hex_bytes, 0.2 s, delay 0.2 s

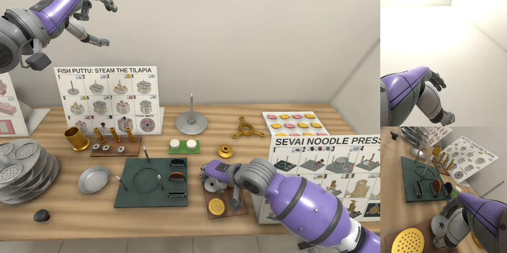R 79 583 252, -1 100 1, -71 -2 70, 49, tips 15 15 125, 24 79 126, 6 78 125, -10 41 59. L -198 138 449, 41 58 71, -29 82 -49, 61, tips 15 -9 124, 23 -85 125, 6 -85 125, -10 -40 66. Base. Head 0 48. Camera 620, 0 74 67, 100 0 0

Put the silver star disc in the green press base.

80F82760A7B49818D3A4C8008008008008008008008008008008008008008008008008008005FB800800800800800800800800800800800800800800800800800
